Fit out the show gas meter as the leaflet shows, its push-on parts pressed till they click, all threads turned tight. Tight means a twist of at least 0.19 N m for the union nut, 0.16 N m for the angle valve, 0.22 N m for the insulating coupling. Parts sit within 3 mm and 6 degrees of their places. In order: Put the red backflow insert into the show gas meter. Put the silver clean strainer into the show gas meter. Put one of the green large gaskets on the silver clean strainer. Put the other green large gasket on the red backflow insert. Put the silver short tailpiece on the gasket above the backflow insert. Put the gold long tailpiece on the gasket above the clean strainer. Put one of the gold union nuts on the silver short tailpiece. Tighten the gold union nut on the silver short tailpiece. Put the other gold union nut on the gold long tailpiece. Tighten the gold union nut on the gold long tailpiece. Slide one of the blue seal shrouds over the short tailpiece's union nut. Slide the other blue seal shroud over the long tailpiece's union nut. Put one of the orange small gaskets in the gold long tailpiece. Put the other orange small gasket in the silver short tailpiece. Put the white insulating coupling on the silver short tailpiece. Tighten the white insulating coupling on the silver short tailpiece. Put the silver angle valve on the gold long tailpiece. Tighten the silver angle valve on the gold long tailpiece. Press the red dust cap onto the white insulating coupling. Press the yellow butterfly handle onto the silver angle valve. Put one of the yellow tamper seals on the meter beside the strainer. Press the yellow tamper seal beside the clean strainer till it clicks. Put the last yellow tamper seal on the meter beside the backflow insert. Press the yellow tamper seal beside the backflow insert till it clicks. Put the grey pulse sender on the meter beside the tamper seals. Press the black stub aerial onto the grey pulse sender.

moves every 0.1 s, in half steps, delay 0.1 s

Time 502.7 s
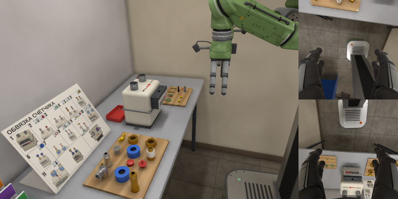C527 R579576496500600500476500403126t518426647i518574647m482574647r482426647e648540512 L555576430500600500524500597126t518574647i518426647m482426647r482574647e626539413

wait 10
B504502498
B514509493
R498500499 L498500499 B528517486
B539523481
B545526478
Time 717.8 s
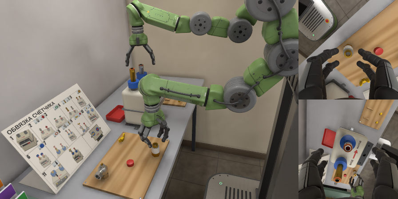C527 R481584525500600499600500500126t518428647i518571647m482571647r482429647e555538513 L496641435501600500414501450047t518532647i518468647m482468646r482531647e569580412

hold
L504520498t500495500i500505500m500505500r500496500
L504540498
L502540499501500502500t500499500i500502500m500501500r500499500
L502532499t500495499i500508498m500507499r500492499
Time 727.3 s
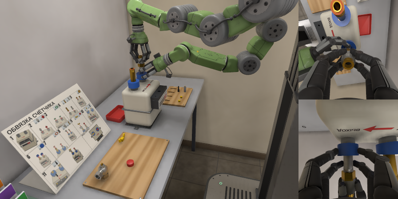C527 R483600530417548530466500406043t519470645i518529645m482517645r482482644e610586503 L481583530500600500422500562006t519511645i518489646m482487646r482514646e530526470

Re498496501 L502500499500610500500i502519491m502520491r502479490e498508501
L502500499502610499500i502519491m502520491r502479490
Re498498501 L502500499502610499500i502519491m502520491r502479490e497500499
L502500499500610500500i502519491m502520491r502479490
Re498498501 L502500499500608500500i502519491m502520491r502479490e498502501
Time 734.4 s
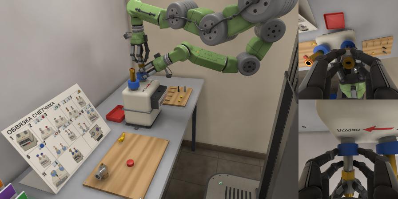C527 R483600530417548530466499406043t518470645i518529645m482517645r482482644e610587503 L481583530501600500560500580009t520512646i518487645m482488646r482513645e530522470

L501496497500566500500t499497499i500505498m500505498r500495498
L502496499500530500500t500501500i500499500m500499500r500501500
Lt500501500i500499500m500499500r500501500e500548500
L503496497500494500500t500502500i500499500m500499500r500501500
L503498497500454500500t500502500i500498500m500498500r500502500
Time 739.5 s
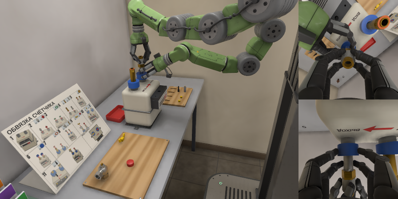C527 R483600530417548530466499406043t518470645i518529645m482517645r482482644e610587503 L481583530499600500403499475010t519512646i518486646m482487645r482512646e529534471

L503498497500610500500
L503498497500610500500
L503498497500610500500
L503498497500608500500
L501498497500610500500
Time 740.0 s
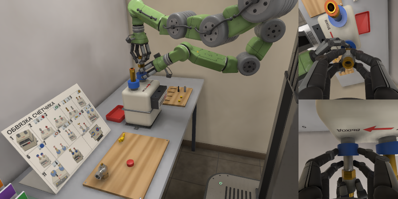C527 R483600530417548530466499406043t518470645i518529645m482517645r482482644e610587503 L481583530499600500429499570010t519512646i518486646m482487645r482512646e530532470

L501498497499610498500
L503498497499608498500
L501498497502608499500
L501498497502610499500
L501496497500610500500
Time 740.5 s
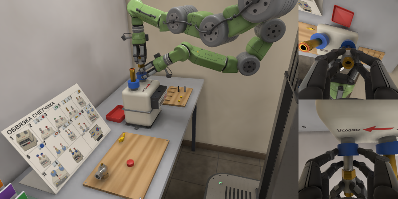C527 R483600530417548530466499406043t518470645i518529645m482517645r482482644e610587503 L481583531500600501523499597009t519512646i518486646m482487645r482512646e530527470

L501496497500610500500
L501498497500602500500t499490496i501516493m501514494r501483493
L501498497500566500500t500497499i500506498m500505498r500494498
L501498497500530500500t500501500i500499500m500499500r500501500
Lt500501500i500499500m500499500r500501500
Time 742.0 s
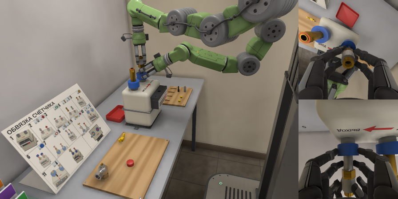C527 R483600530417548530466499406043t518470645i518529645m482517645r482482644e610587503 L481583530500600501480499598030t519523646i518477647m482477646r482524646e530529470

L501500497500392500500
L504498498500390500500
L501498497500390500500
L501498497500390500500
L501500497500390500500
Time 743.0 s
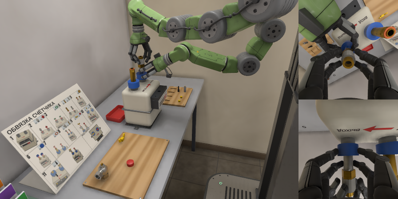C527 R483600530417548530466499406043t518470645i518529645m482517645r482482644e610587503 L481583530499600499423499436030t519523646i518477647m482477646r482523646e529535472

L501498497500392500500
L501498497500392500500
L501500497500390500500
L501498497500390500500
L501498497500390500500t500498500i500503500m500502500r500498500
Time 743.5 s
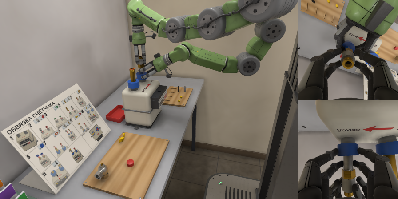C527 R483600530417548530466499406043t518470645i518529645m482517645r482482644e610587503 L481583530500600499516499401030t519523646i518477647m482477646r482523646e528536472

L501498497501390502500t500496500i500505500m500504500r500496500
L501498497503398501500
L503500497502436499500t500496500i500505500m500504500r500496500
L501498497500476500500t500496500i500505500m500504500r500496500
Lt500496500i500505500r500496500
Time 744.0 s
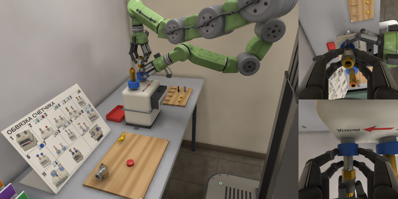C527 R483600530417548530466499406043t518470645i518529645m482517645r482482644e610587503 L481583530501600500587499450021t519518646i518482647m482481646r482519646e528537472

Lt500496500i500505500m500504500r500496500
Lt500498500i500500499m500504500r500496500
Li500504498m500502499r500497499
L501500497500508500500t500493497i500512495m500510496r500490496
L501500497500546500500t500490496i500517494m500514494r500486494
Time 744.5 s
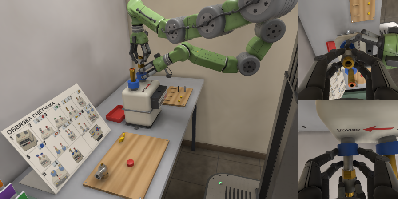C527 R483600530417548530466499406043t518470645i518529645m482517645r482482644e610587503 L481583530501600499587499451014t519515647i518485646m482484646r482515646e528537472

L501498497500586500500
L503498497500606500500t500491496i500515494m500513495r500486494
L503498497500610500500t499490495i500517492m500515493r500484493
L501498497500610500500t499488495i500519491m500517493r500482492
L501498497500610500500t499488495i500520491m500518492r500482492
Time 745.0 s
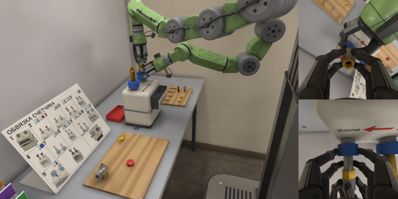C527 R483600530417548530466499406043t518470645i518529645m482517645r482482644e610587503 L481584530500600499522499402009t519513645i518487646m482486645r482514645e529536472

L503498497500610500500
L501498497500610500500
L501498497500610500500
L501498497500608500500
L501498497500608500500
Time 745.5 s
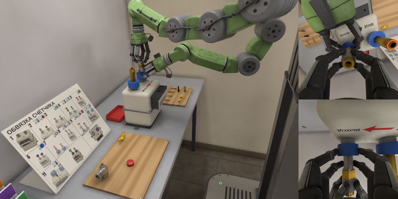C527 R483600530417548530466499406043t518470645i518529645m482517645r482482644e610587503 L481584530499600499428499431008t519512645i518488646m482487645r482513645e529535472

L501498497500610500500
L501498497500610500500
L501498497500610500500
L501498497500610500500
L501498497500610500500
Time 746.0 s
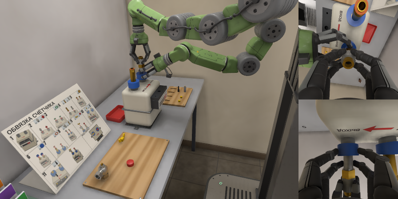C527 R483600530417548530466499406043t518470645i518529645m482517645r482482644e610587503 L481584530499600500403499526008t519512645i518488646m482487645r482513645e529534471

L501498497502610499500
L501498497502608499500
L502496499500610500500
L502496499500610500500
L502498499500608500500
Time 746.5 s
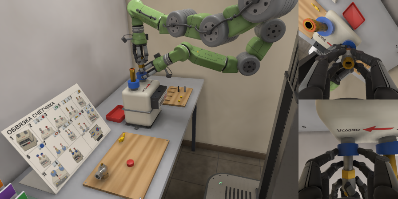C527 R483600530417548530466499406043t518470645i518529645m482517645r482482644e610587503 L481584530500600500472500596008t519512645i518488646m482487645r482513645e530530470

L503498497502608499500
L503496497502610499500
L502498499500610500500
L502498499500610500500
L503496497500602500500i500519491m500517493
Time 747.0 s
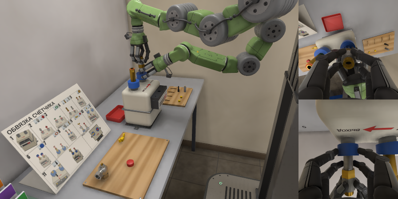C527 R483600530417548530466499406043t518470645i518529645m482517645r482482644e610587503 L481584530500600500568499573008t519512645i518488646m482487645r482513645e530525470

L503498497500566500500t500494497i500513494m500511495r500488495
L504498498500530500500t500503500i500500499m500500499r500500499
Lt499509501i500491501m500492501r500508501
L503498497500494500500t499510501i500490501m500491501r500509501
L501498497500454500500t499510501i500490501m500491501r500510501
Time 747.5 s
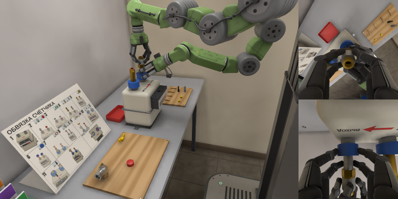C527 R483600530417548530466499406043t518470645i518529645m482517645r482482644e610587503 L481584530501600500592499540018t519518646i518483646m482483645r482517646e530522470

L501500497500412500500t500504501m500495501r500505501
L501500497500394500500t500500501i500498500m500498500r500501500
L501500497500390500500t500499500i500501500m500501500r500499500
L501498497500390500500m500501500
L501500497500390500500
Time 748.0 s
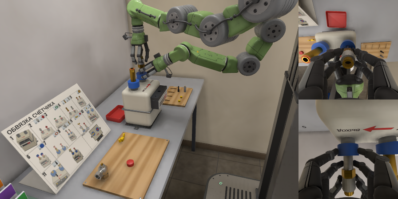C527 R483600530417548530466499406043t518470645i518529645m482517645r482482644e610587503 L481584530500600501531499595030t518523647i518477647m482477646r482523646e530527470

L501500497500390500500
L501498497500390500500
L503498497500390500500
L501498497500390500500
L502500499500390500500
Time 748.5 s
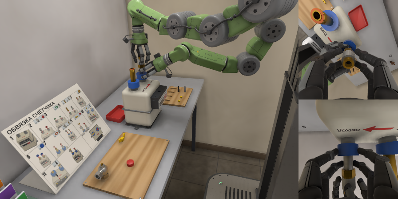C527 R483600530417548530466499406043t518470645i518529645m482517645r482482644e610587503 L481584530499600501434499575030t518523647i518477647m482477646r482523646e530532470

L502498499500392500500
L501500497500390500500
L501498497500390500500
L501498497500390500500
L504498498500390500500
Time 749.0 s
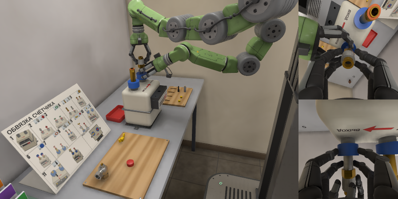C527 R483600530417548530466499406043t518470645i518529645m482517645r482482644e610587503 L481584530499600500402499482030t518523647i518477647m482477646r482523646e529535471

L501500497500390500500
L501498497500390500500
L501498497500390500500
L501498497500390500500
L501498497500390500500
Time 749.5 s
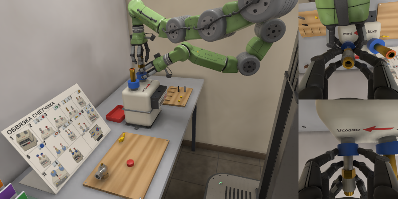C527 R483600530417548530466499406043t518470645i518529645m482517645r482482644e610587503 L481584530500600499465499406030t518523647i518477647m482477646r482523646e529536472

L501500497500390500500
L501498497500392500500
L501500497500392500500t500497500i500503500m500502500r500498500
Rt500533486i499454477m499461477r499535480 L501498497501390502500t500495500i500505500m500504500r500495500
L501498497501396502500t500495500i500505500m500504500
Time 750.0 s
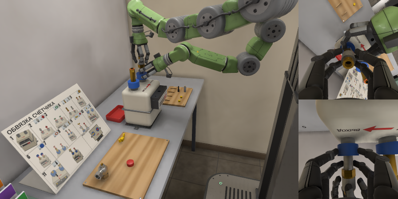C527 R483600530417548530466499406043t518470645i518529645m482517645r482482644e610587503 L481584530501600499562499422027t518522647i518479647m482478646r482522646e528536472

L503500497502436499500t500495500i500505500m500504500r500495500
L501498497502478499500t500495500i500505500m500504500r500495500
L501500497500496500500t500495500i500505500m500504500r500495500
L501498497t500495500i500505500m500504500r500495500
Lt500500499i500500499m500505500r500500499
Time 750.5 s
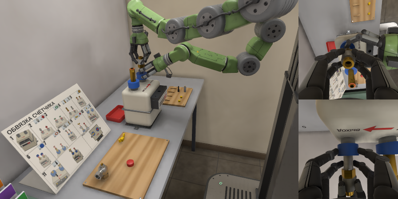C527 R483600530417548530466499406043t518470645i518529645m482517645r482482644e610587503 L481584530501600500588499452014t518515647i518485647m482483647r482516647e528537472

Lt500494497i500509496m500507497r500492497
L501500497500508500500t500487494i500519491m500517492r500482492
L501498497500546500500t500478489i500531484m500529484r500469484
L501498497500584500500t500477488i500532482m500530483r500468482
L501496497500602500500t500477488i500534481m500532482r500467481
L503496497500608500500t499475486i500537477m500535479r500464477
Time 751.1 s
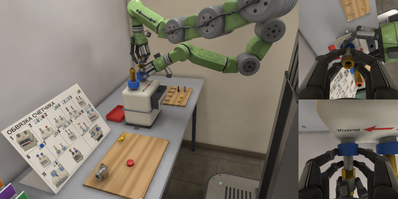C527 R483600530417548530466499406043t518470645i518529645m482517645r482482644e610587503 L481584530501600499568499426008t519511645i518487646m482487645r482513646e528537472

L504496498500608500500t499473483i500541472m500538474r500461473
L504496498500606500500t498472482i500542470m500539472r500459471
L503496497500606500500
L503496497500606500500
L503496497499608498500
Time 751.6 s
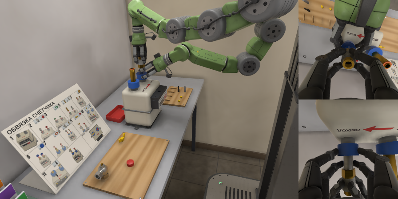C527 R483600530417548530466499406043t518470645i518529645m482517645r482482644e610587503 L481584530499600499475499403005t520508644i518487646m482488645r482512645e529537472

L503496497499608498500
Re496498502 L503496497500606500500e498502501
L503496497500606500500
L501496497500606500500
L501496497500606500500
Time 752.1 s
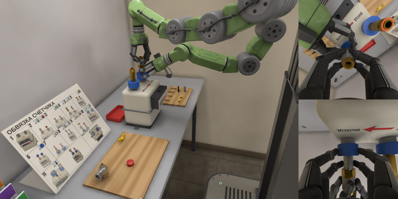C527 R483600530417548530466499406043t518470645i518529645m482517645r482482644e610586503 L481584530499600500405499469005t520508644i518488646m482488645r482512645e529537471

L501496497500608500500
L501496497500608500500
L501496497500606500500
L501496497501606502500
L501496497501606502500
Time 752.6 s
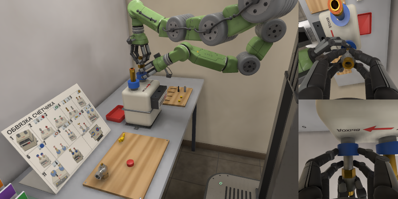C527 R483600530417548530466499406043t518470645i518529645m482517645r482482644e610586503 L481584530500600500423500564005t520508644i518487646m482488645r482512645e529534471

L501496497500602500500
L501496497500582500500
L502496499502560499500
L502496499502548499500t498477486i500539474m500536476r500462475
L501494497500546500500t498482490i500532482m500529483r500469482
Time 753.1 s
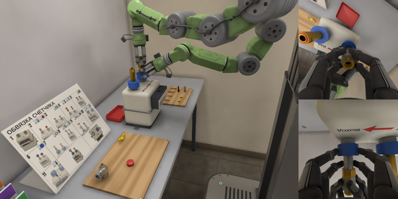C527 R483600530417548530466499406043t518470645i518529645m482517645r482482644e610586503 L481584530500600500495500600005t520508644i518487645m482488645r482512645e529531470

L504496498500546500500t498483491i500531483m500528484r500470483
L502496499502546499500t498480488i500535478m500532480r500466479
L503496497502546499500t498480489i500534480m500531481r500467480
L503496497502546499500t498479488i500535479m500532480r500466479
L502496499500546500500t498477486i500538475m500535477r500462475
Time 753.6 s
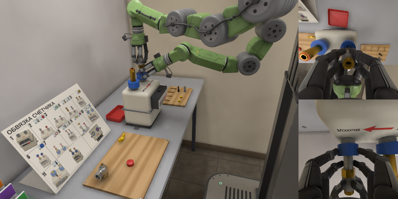C527 R483600530417548530466499406043t518471645i518529645m482517646r482482644e610586503 L481584530500600500537499593005t521509644i518487646m482488645r482512646e530530470

L502496499500546500500t497474484i500542471m500538473r500459472
L504494498502546499500
L502494499502548499500t497475484
Ri499453476m499460475 L502494499502548499500
L504494498502544499500
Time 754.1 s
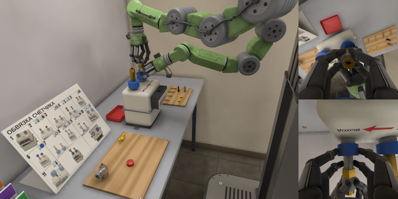C527 R483600530417548530465499406043t518471645i518530645m482518646r482483644e610586503 L481584530500600500573500569004t521507644i518487646m482489645r482512645e530527470

Rt500532487i499453476m499459475r499533482 L504494498502528499500
hold
hold
Ri499453476m499459474r499532484 L504492500
L504490500
Le499498503
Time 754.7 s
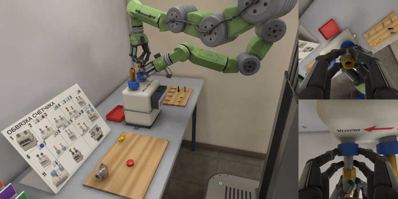C527 R483600530417547530465499406043t518471645i518530645m482518647r482484643e611587503 L481584530500600500585500552004t521507644i518487646m482489645r482511645e530526470

hold
hold
hold
Ri499453476m499458473r499532484 L504490498502514499500
L504490498502528499500
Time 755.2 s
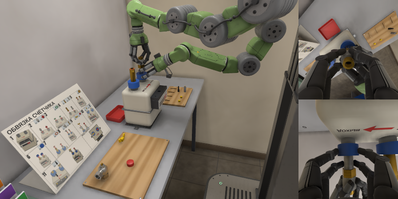C527 R483600530417547530465499406043t518471645i518530645m482518647r482484643e611587503 L481584530500600500586500551004t521507644i518487646m482489645r482511645e530526470

Re494498500 L504490500500532500500e497498503
L504490500500532500500e497502503
L504490500502524499500e498500501
L504490500502516499500t496477485i500541472m500536474r500461473e497496499
Ri499453476m499458472r499531485 L504490500502514499500e498492501
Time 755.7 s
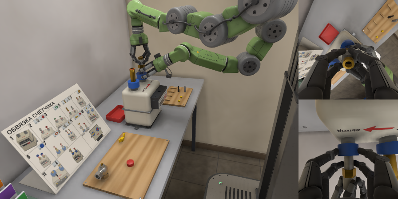C527 R483600530417547530465499406043t518471645i518530645m482518647r482483643e611587503 L481584530500600500596500529004t522507644i518487646m482490645r482511645e530527470

L504490500502512499500e498492501
R502498499500500500500 L503498497500500500500
Ri499454477m499459472r499532484
Ri499453476m499458472r499532484 Li500540473m500535476r500462474
hold
